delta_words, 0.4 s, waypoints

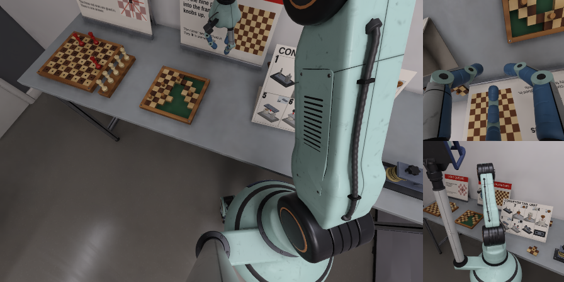R 39 470 543, 0 100 -1, -45 1 89, 37, tips 0 -27 147, 23 13 147, -23 13 146. Base. Head -5 69. Camera 695, 0 93 36, 100 0 0

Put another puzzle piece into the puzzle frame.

R right 135 up 53 away 38 ccw 28i500500500m500500500 B500500500
